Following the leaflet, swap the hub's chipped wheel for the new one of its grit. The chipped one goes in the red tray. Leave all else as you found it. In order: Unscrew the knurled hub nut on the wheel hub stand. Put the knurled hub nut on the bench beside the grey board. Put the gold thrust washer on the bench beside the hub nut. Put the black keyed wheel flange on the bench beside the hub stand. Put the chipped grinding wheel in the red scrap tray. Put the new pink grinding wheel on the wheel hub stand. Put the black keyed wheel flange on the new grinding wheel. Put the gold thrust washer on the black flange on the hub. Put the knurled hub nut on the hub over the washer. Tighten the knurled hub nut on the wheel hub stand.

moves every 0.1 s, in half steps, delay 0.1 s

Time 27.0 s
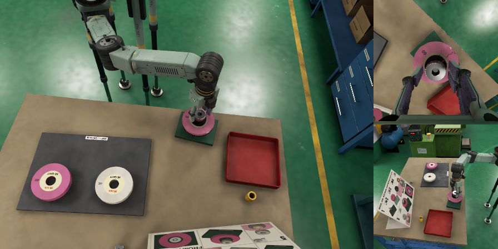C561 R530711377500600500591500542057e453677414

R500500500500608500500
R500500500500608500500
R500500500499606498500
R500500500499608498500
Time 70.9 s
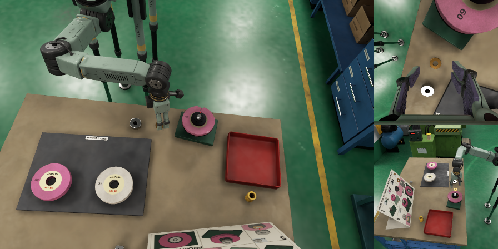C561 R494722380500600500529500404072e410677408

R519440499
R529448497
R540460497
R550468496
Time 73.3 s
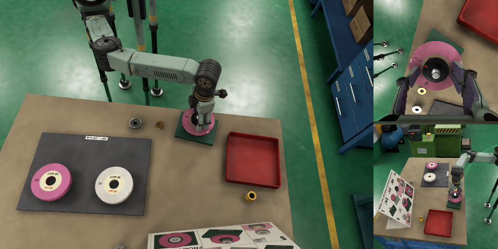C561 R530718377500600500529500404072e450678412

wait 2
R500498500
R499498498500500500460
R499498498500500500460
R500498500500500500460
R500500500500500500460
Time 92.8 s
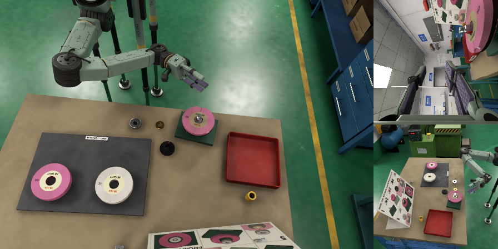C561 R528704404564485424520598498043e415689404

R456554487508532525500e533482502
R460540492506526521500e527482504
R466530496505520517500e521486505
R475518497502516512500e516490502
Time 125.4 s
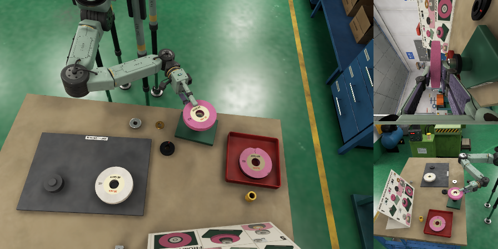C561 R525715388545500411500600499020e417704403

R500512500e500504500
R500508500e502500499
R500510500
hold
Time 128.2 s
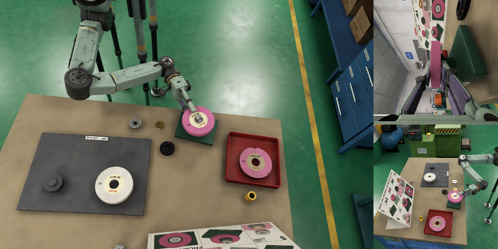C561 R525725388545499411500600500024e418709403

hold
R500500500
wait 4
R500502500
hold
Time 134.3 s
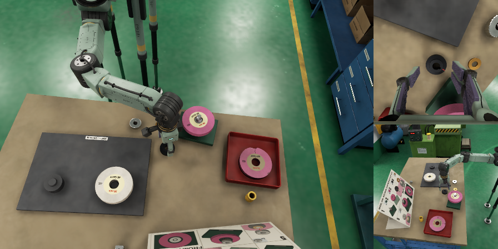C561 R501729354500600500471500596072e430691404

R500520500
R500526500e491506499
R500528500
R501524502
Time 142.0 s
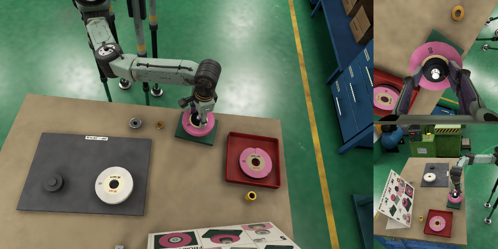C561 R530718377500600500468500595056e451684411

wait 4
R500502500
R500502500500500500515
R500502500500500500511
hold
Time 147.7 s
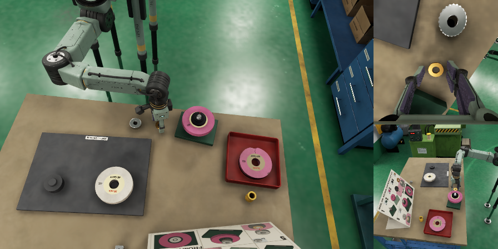C561 R493738380500600500471500596049e407690405

hold
R500500500500500500460
R500500500500500500460
R500500500500500500460
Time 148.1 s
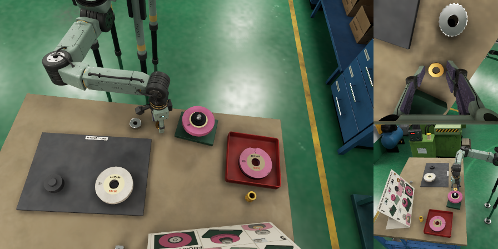C561 R493738380500600500471500596043e407690405

R500500500500500500460
R500500500500500500465
hold
hold
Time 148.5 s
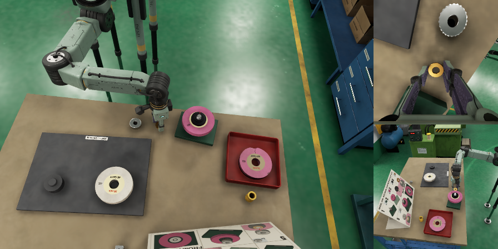C561 R493738380500600500471500596034e407690405

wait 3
R500496500
R500488500
R500476500
R501466502e506476504
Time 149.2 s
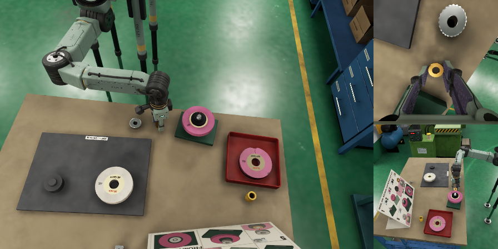C561 R493737380500600500471500596034e407689405

R501456502
R500446500
R500436500
R500430500
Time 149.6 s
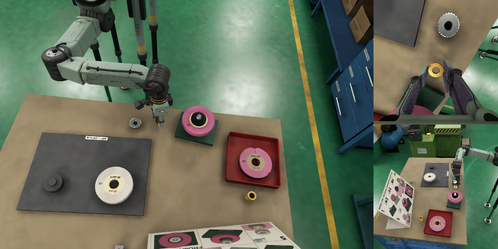C561 R493727380500600500471500596034e409683406

R504430500e516462509
R508434499e523462508
R521446498e531470507
R531458497e541478506
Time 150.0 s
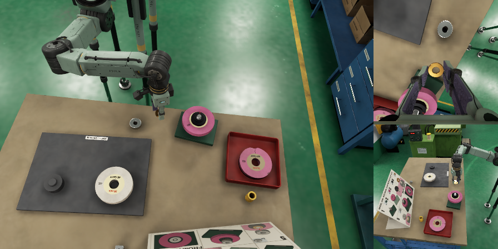C561 R494712380500600500471500596034e413676408

R542470497e549484505
R550478496e555488504
R556488495e562490504
R560494494
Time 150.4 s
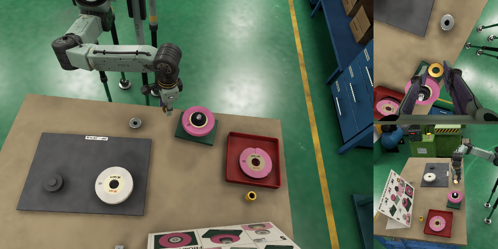C561 R503706379500600500471500596034e425673409

R558498495
R554498496
R552496495
R549496494
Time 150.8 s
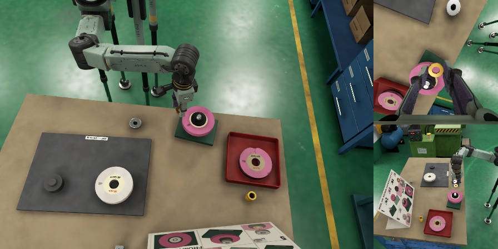C561 R515706378500600500471500596034e438674411

R546498493
R543498494
R537498496
R531500497
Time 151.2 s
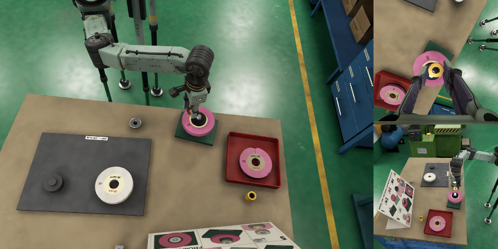C561 R525705377500600500471500596034e449674413

R525506497e526498511
R519510499e516498507
R513512501
R506512500
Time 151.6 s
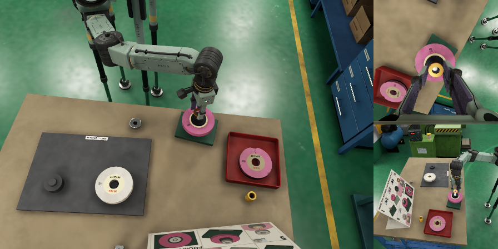C561 R530706377500600500471500596034e453674415

R502512499
R500510500
R500508500
R502506499
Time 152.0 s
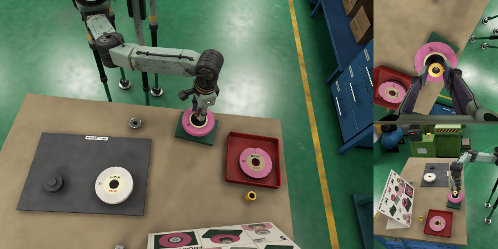C561 R530709377500600500471500596034e453676414

hold
R501502502
hold
hold
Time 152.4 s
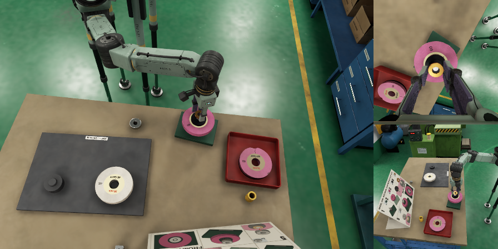C561 R530710377500600500471500596034e453676414

hold
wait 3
R502502499
R501504497
hold
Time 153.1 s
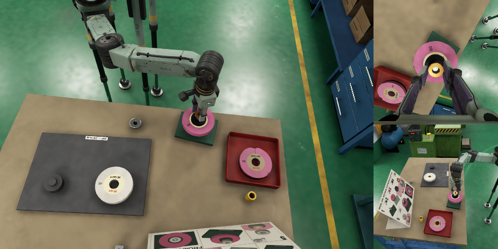C561 R530710377500600500471500596034e453676414

hold
hold
R500500500
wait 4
R500502500
R500504500
R500506500
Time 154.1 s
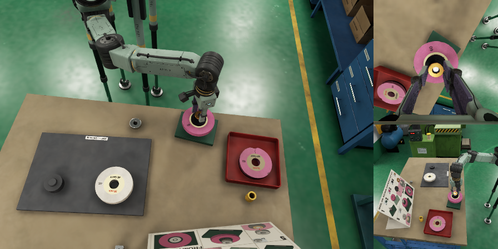C561 R530711377500600500471500596034e453676414

R500508500
R499508498
R499510498
R500510500
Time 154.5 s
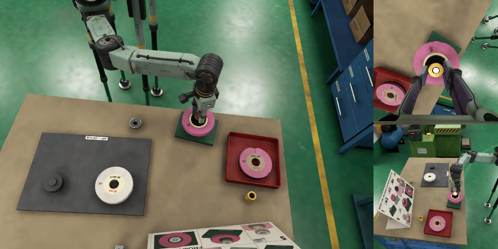C561 R530712376500600500471500596034e452677413

R499510503
R499506503
R500504500
hold
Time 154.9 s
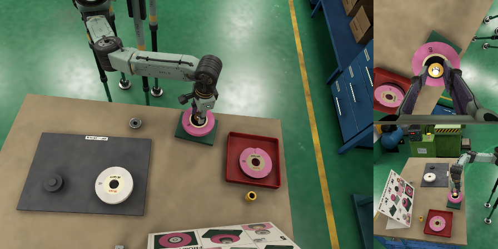C561 R530714377500600500471500596034e451678413

hold
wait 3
R500502500500500500514
hold
hold
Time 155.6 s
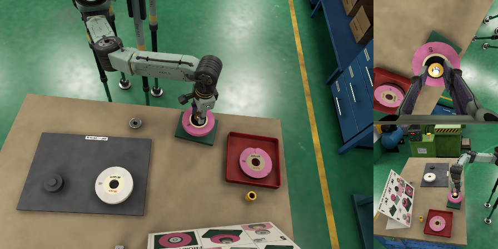C561 R530714376500600500471500596039e451678413

hold
hold
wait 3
R500496500500498500512
R500490500
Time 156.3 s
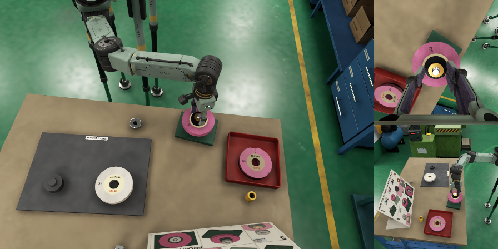C561 R530714376500600500470500596048e451678413

R501478502500496500500
R501470502500494500500
R496462501500492500500
R487464501500490500500
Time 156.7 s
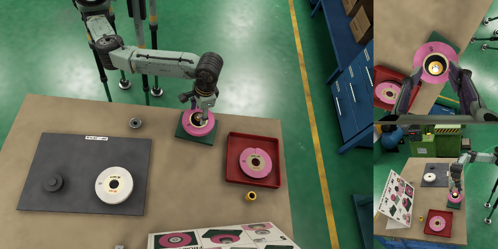C561 R530709377500600500467500594060e453676414

R468474502500482500500e468482495
R449486503500474500500e442488484
R436498501500470500500e427498477
R432508503500468500500e420504477
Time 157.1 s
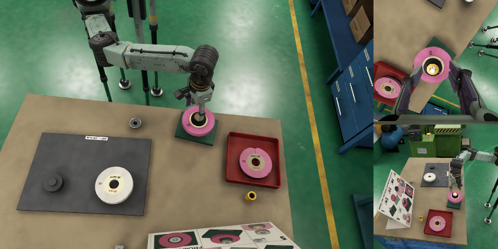C561 R524704377500600500456500590060e447673413

R428510502501468502500e420506482
R426508503503468501500e421506486
R424508504503468501500
R427510505502468499500
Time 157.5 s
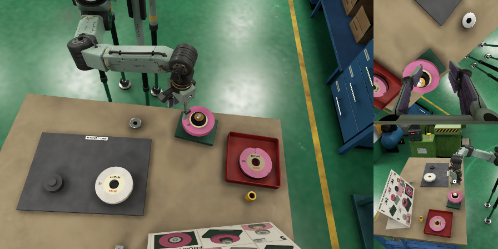C561 R507706378500600500434501575060e425675408

R429512504501468502500
R430510502501468502500e433514498
R431510503501470502500e434510502
R431510503502470499500e431498510
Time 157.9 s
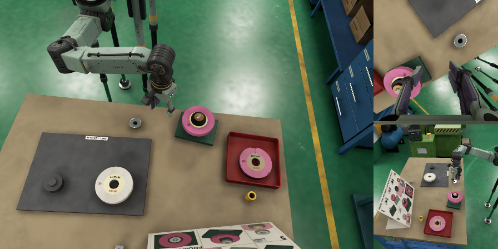C561 R492708379500600499418501558060e410678408

R433514505502468499500e429490517
R433516505501468502500e435498515
R441522504501468502500e443514509
R451526500503470501500e454518507
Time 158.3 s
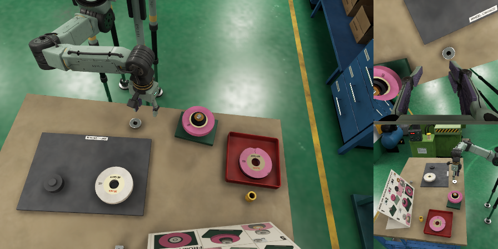C561 R478711380500600499407500538060e396678411

R461532500502476499500e459512510
R470534501500484500500e465498514
R479538502500488500500e474500510
R486538501501492502500
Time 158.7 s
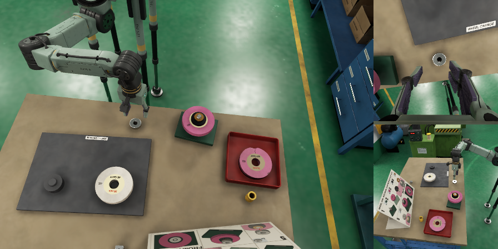C561 R471718380500600500403500523060e389679413

R492538501500492500500
R496536501500492500500
R497532499500494500500
R500528500500496500500
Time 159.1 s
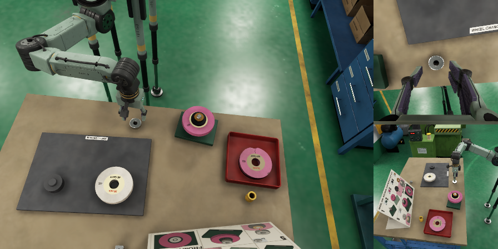C561 R469726380500600500401500517060e387684412

R500522500500496500500
R499516498
R499512498500498500500
R500508500
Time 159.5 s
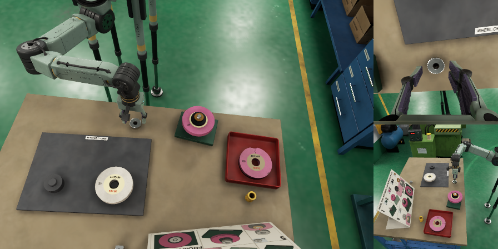C561 R469730380500600500401500514060e386686412

hold
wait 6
R502504499
R500508500e500498500
R500516500e498500501
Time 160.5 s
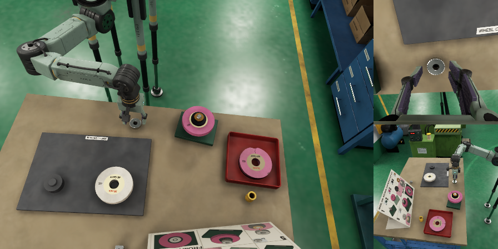C561 R469731380500600500401500514060e386686412

R497520499
R498520501
R500518500
R502516499
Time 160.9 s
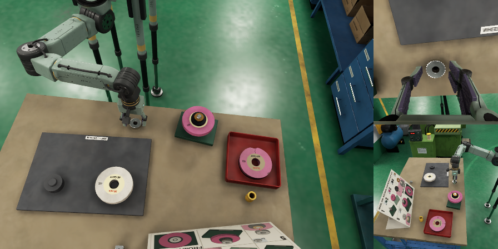C561 R469735380500600500401500514060e385688412

R502514499
hold
R501504502
hold
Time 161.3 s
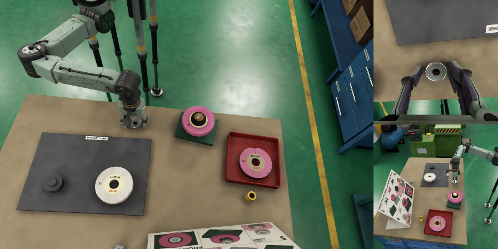C561 R469738380500600500401500514060e385689412

R500502500500500500460
R500500500500500500460
R500500500500500500460
R500500500500500500460
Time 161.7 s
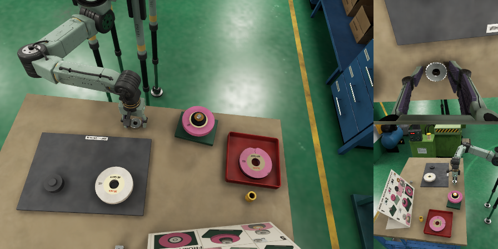C561 R469738380500600500401500514052e385689412

R500500500500500500460
R500500500500500500490
R500500500500500500490
R500500500500500500490
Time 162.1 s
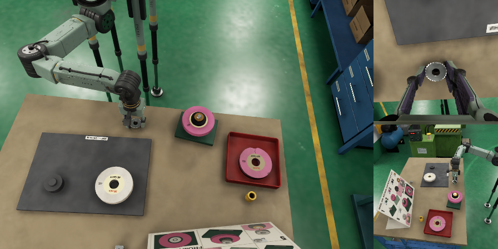C561 R469738380500600500401500514044e385689412

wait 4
R500494500500498500500
R500488500
R500476500500496500500
R499468498500496500500
